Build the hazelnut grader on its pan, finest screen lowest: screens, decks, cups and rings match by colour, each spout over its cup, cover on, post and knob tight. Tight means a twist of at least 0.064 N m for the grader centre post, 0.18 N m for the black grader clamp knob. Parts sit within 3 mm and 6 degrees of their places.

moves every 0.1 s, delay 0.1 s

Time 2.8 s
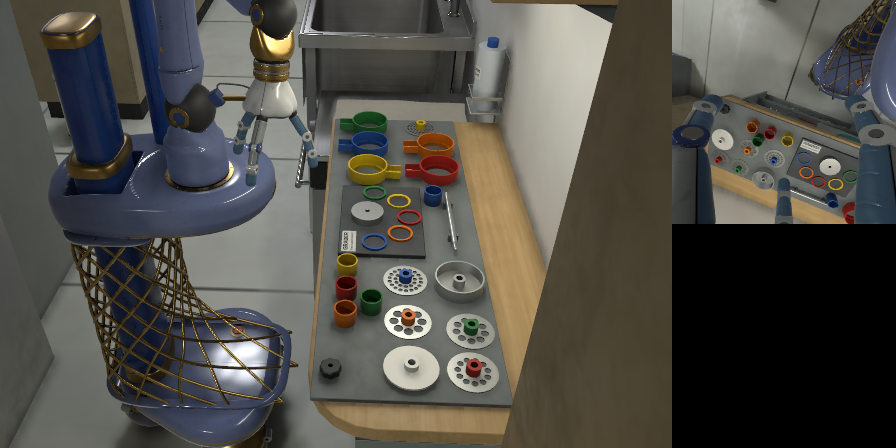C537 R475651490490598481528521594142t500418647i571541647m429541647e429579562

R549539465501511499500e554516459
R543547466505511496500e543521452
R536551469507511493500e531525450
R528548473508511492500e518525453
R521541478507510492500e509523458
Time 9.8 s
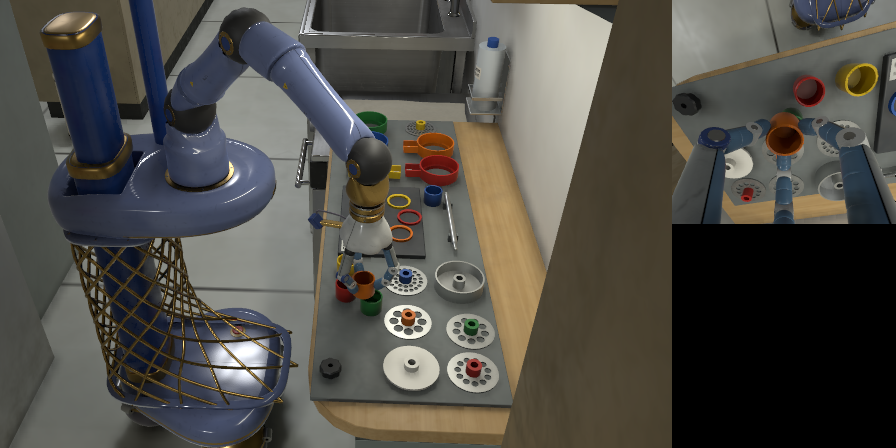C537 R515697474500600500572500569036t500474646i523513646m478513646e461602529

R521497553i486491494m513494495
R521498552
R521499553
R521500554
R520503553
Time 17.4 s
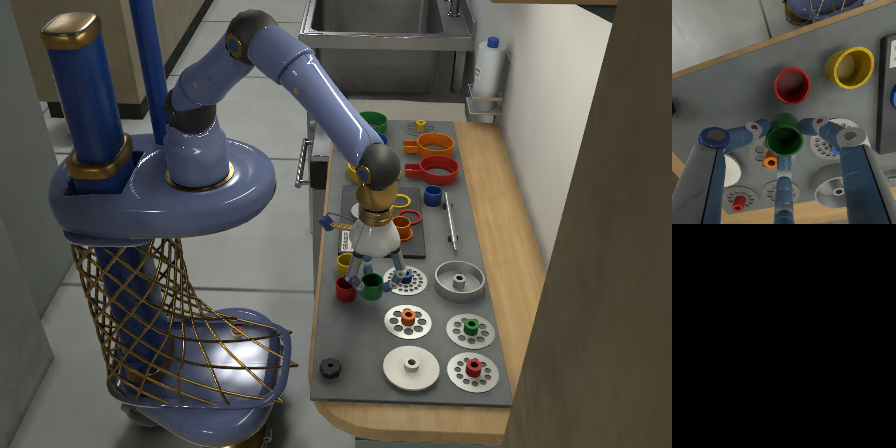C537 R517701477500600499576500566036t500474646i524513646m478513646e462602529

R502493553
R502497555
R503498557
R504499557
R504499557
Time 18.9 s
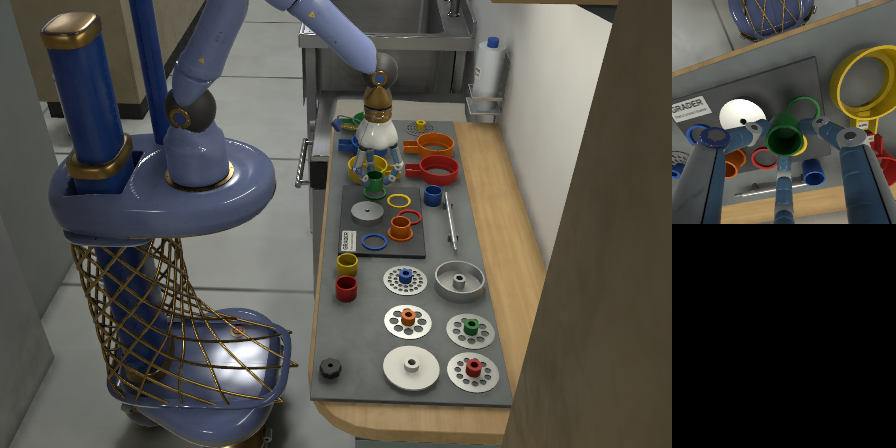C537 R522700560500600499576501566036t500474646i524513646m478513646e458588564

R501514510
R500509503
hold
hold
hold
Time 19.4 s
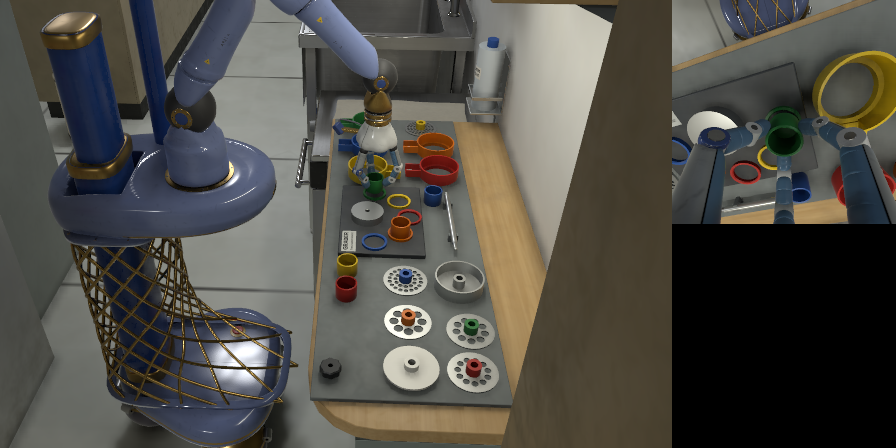C537 R522704565500600500575500566036t500474646i524513646m478513646e460589564

hold
R500501499
R500503499
R500506499
R500506500
R500505501
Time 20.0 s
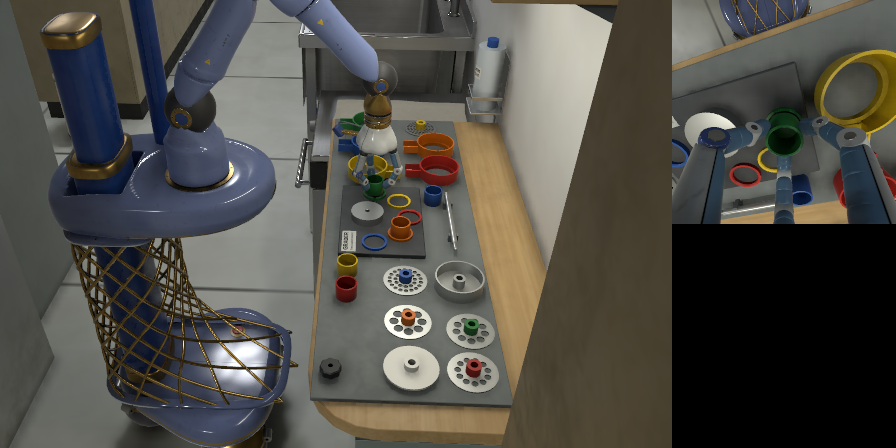C537 R522706564500600500575500566036t500474646i524513646m478513646e462590564

R500504501
R500503500
hold
hold
Rt500508497i490496497m510493496
Rt500503499i497498499m504498499
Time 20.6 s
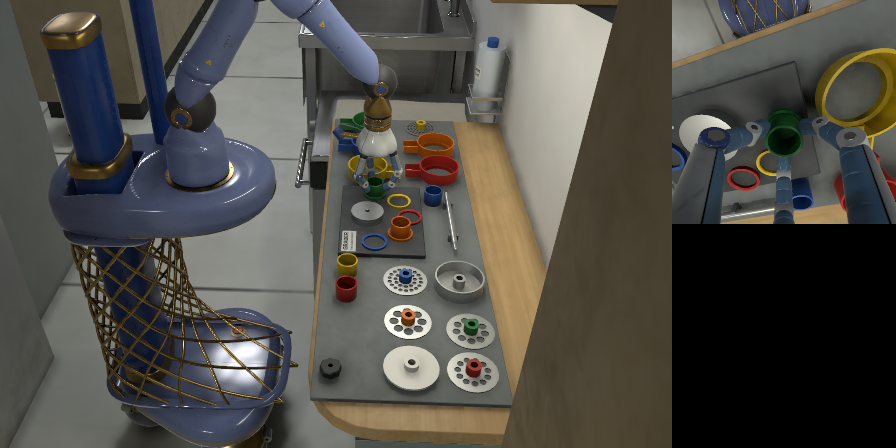C537 R522707564500600500576500566036t500474646i523513646m478513646e462590564

Rt500499500i501500500m500501500
Rm499501500
Rt500498500i502501500m499501500
Rt500497500i502501500m499501500
Rt500493500i505503500m495503500
hold
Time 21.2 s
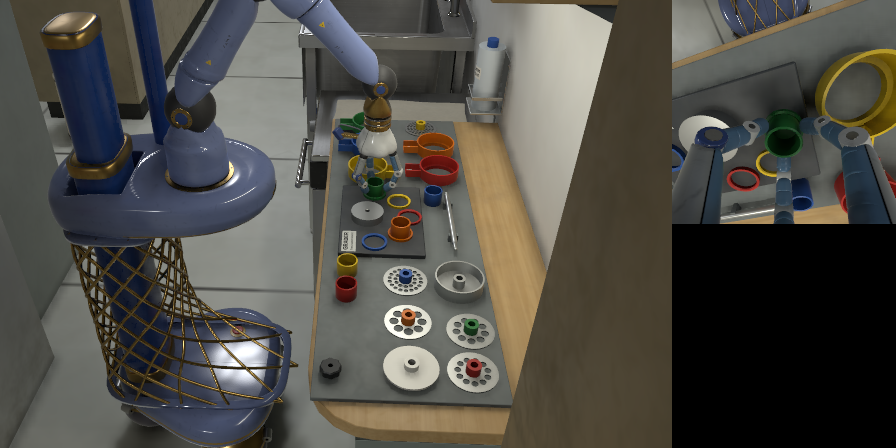C537 R522708564500600500575500566044t500470646i526515646m474515647e462590564

hold
hold
R500498499
R500491498
R500483496
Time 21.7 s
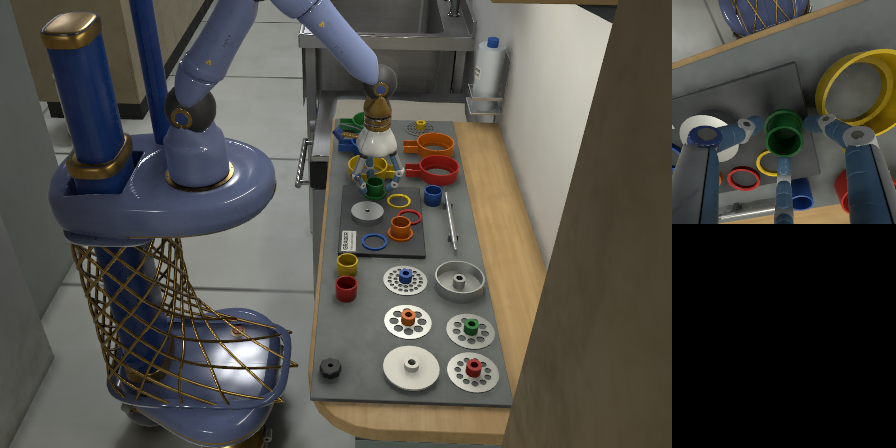C537 R522706564500600500575500566052t500466646i530517646m470517647e461589564

R498476489
R495474480
R491482467
R489492457i500500501
R489500451
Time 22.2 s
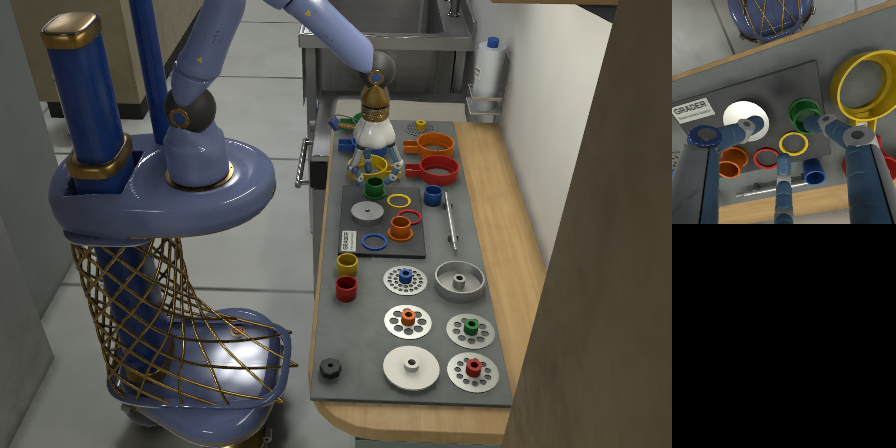C537 R519697551500600500575500566052t500466646i530517646m470517647e454586561

R489504450
R488506448
R487505448
R487505449
R487505450
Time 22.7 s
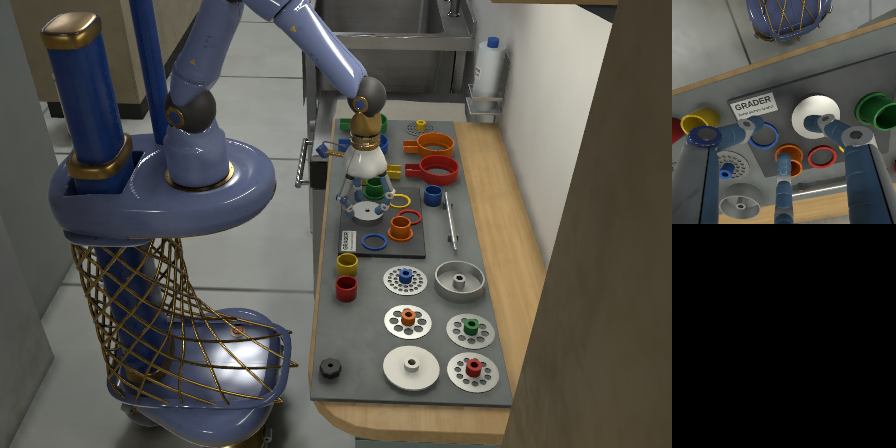C537 R513699525500600500575500566052t500466646i530517647m470517647e454588552

R488506451500500500500
R488506452
R489507458
R490507466
R493508475
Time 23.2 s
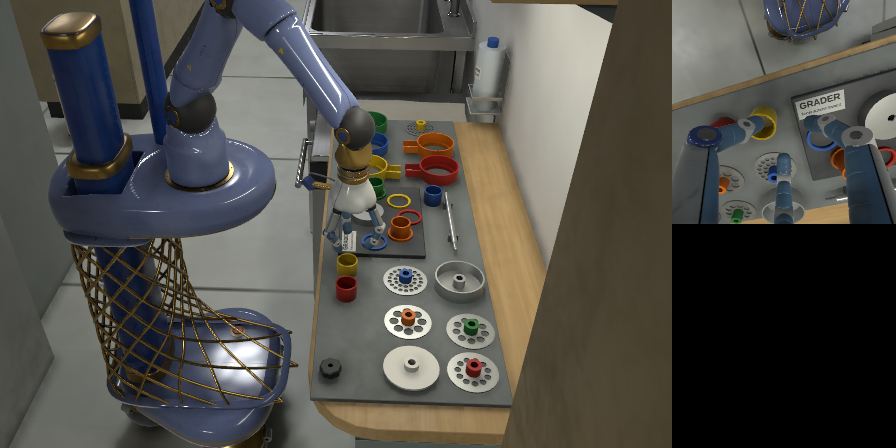C537 R507703502500600501575499566052t500466646i530517647m470517647e455592541

R496509484
R499506492
hold
hold
hold
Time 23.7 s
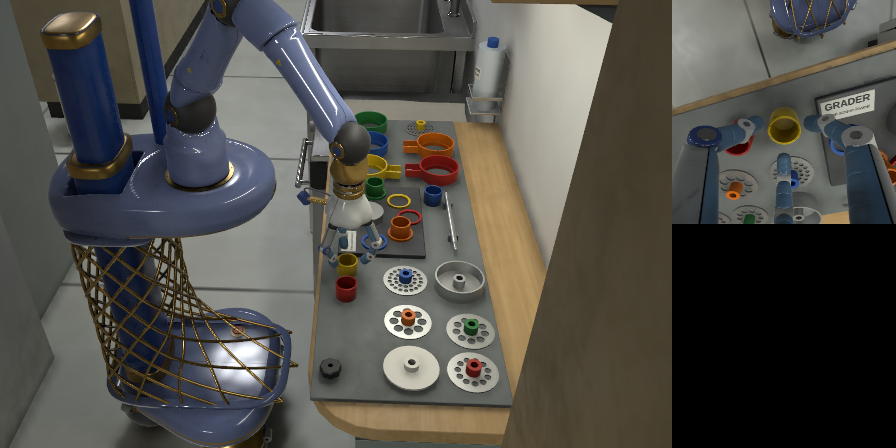C537 R506705497500600500575500566052t500466646i530517647m470517647e456593538

hold
R500504500t500502501i497498500m503498500
R500508500t500504501i495497500m505497500
R500511499t500505500i495497500
R499510500t500506500i495497500m505497500
R499508500t500506500i495497500m505497500
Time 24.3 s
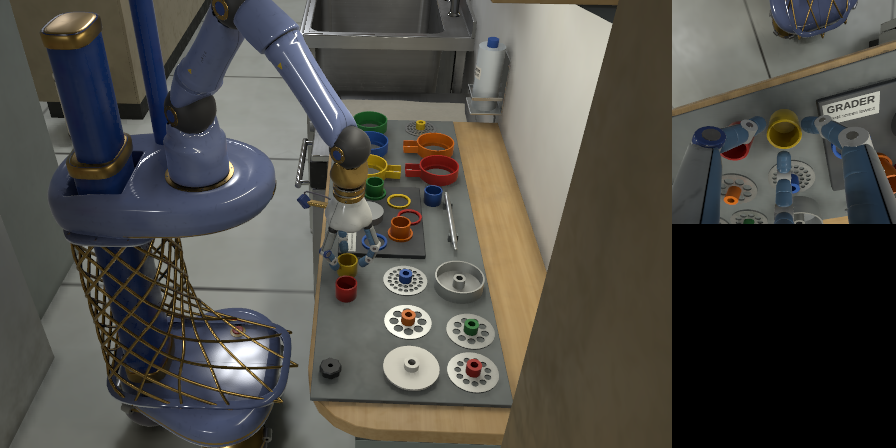C537 R506709497500600500575500566043t500470647i525514647m475515647e457595537

R500505500t500506500i495497500m505497500
R500503500t500502499i497499499m502499499
Rt500505498i492496497m507496497
Rt500509496i487493494m512493494
Rt500511495i485491492m515492493
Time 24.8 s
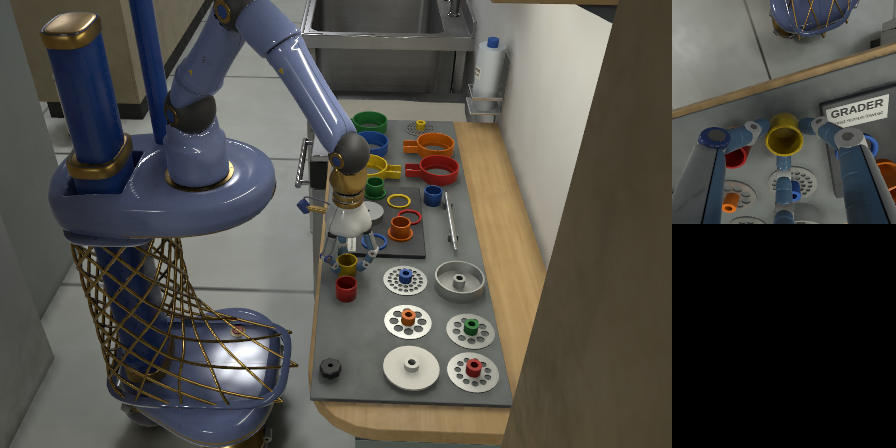C537 R506710497500600500575500566036t500474646i523513647m477513646e458595537

Ri485491493
Rm514493494
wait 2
R501493501
R503485504
R506479511
R509478520
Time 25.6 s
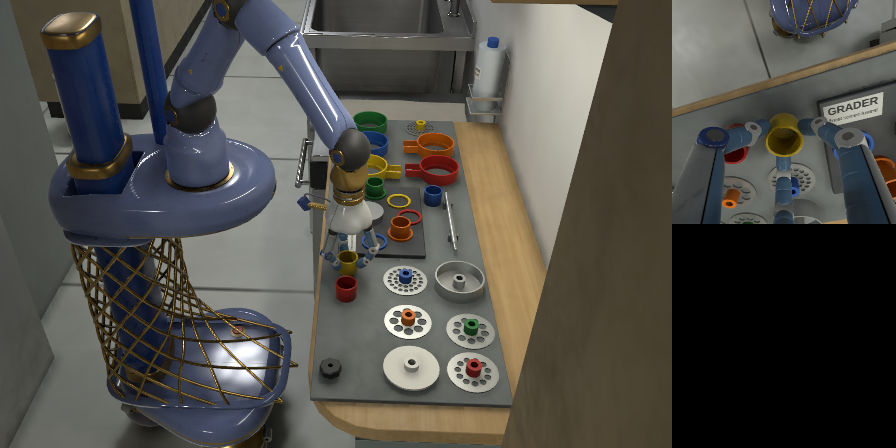C537 R506707498500600500575500566036t500474646i523513646m477512646e456593539

R515479530
R520482537500500500500
R523487542
R524490544
R524494546
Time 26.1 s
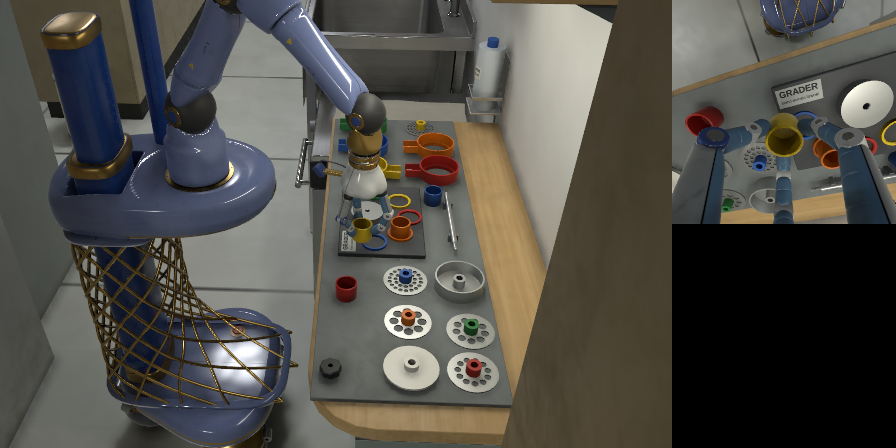C537 R516698516500600500575500566036t500474646i523513646m477512646e456589549

R523496546
R524498547t500510497m515494495
R524500547
R523504546
R522508543
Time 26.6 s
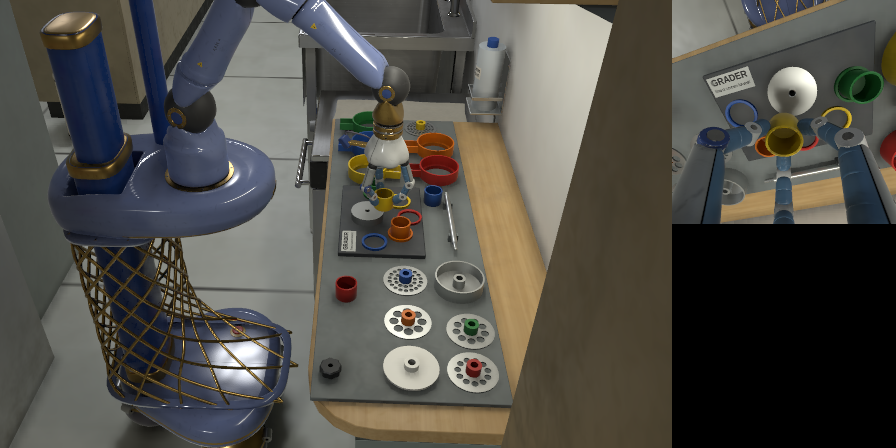C537 R528696540500600500575500566036t500474646i523513646m478513647e462591557

R519512534
R515515527
R509515516
R505513508
R501508503
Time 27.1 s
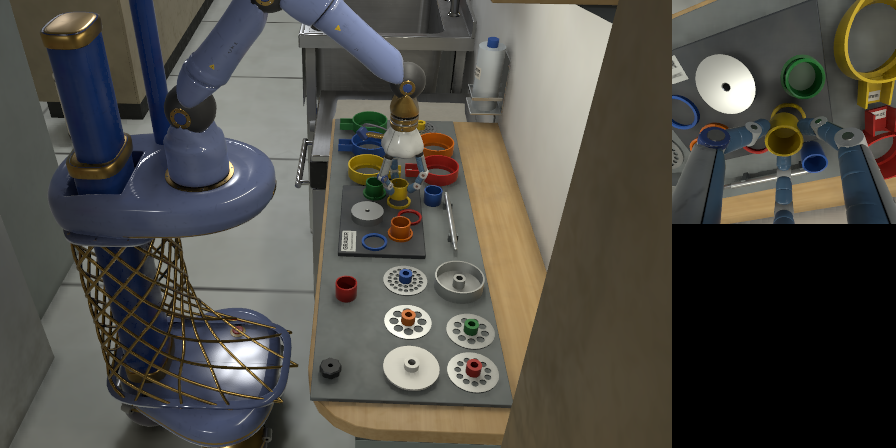C537 R536703555500600500575500566036t500474646i523512646m478513647e469595560

hold
hold
hold
R501502500
R501505500
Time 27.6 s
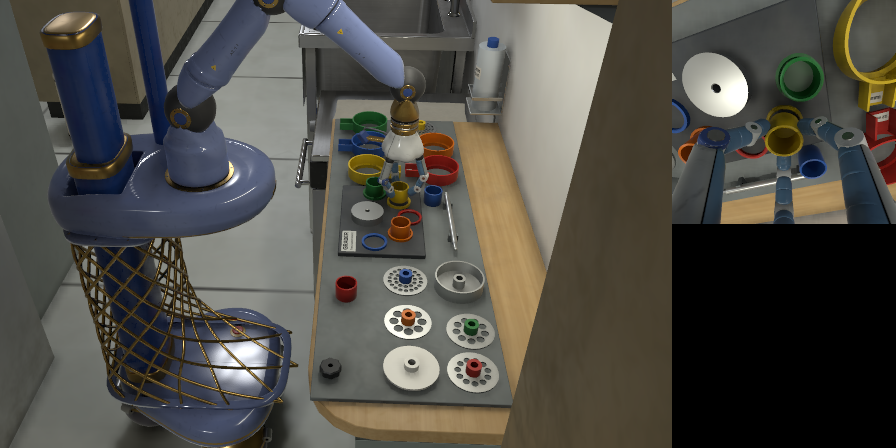C537 R536705555500600500575500566036t500474646i523512646m478513647e470595560

R500506500
R499505500
R500504500
R500503500
hold
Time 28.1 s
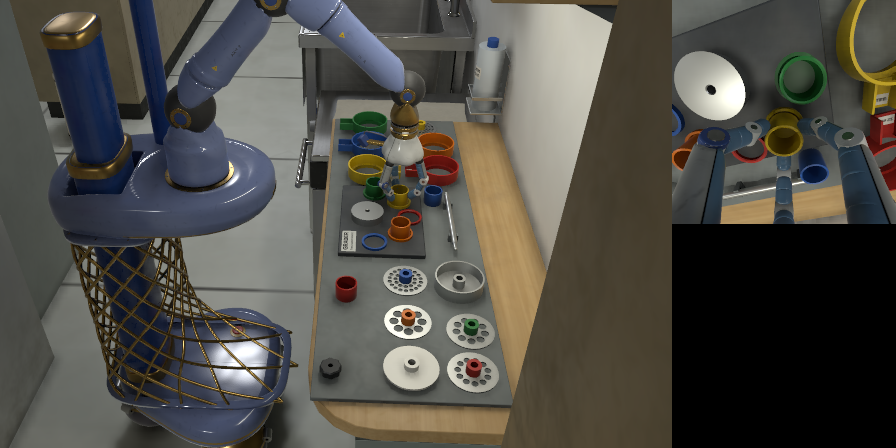C537 R536707555500600500575500566036t500474646i523512646m478513647e471596560

hold
hold
Rt500508497i489494495m511495495
Rt500503499i496498499m504498499
Rt500499500i501500500m499500500
Rt500498500i501500500m499501500
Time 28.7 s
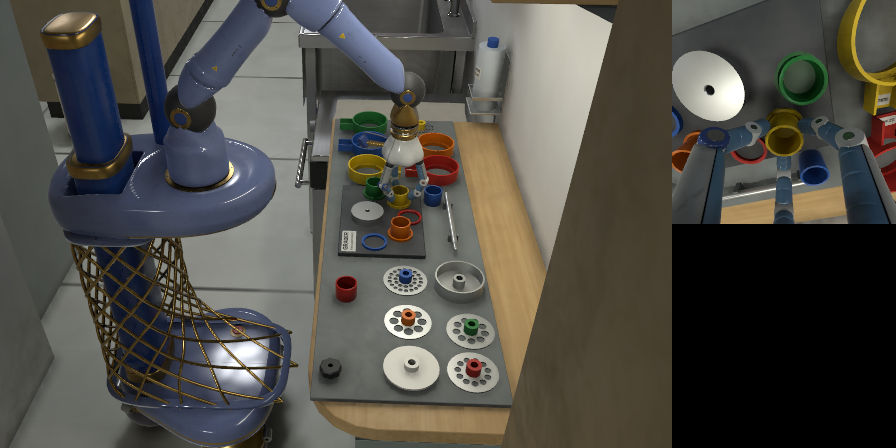C537 R536707555500600500575500566038t500473646i524513647m477513647e471596560

Rt500498500i501501500m498501500
Rt500498500i501501500m498501500
Rt500495500i505503500m495503500
Rt500495500i505503500m495503500
hold
Rt500498500
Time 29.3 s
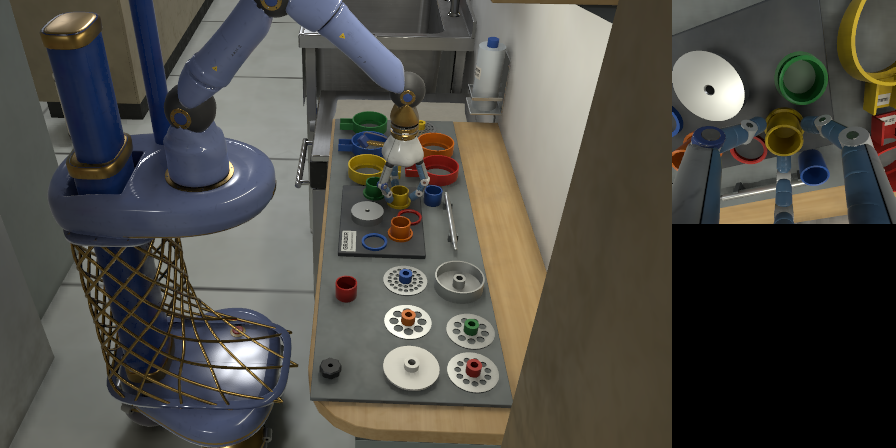C537 R536707555500600500575500566050t500467647i529516647m472516647e471596560

R500499500
R501492500500502500500
R503483501500507500500
R508474502500518500500
R515472503500528500500
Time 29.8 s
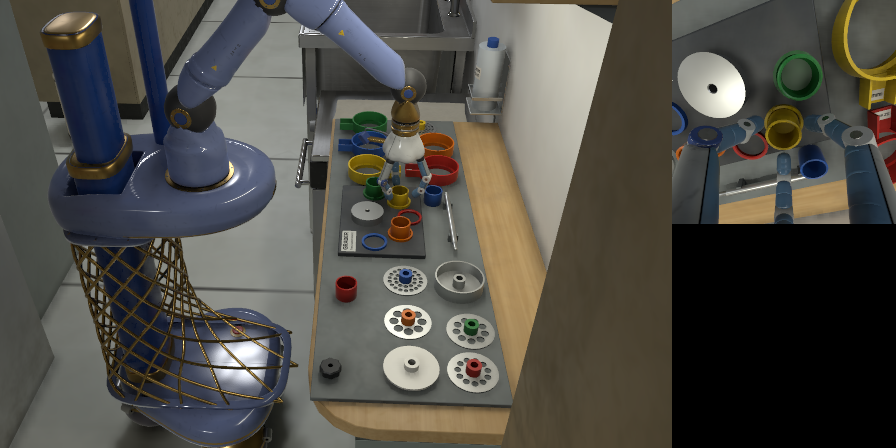C537 R537703556500600500580500560052t500466647i530517647m470517647e469595561

R525484506500533500500
R533501508500535500500
R534512509500534500500
R530517508500531500500
R522516506500523500500
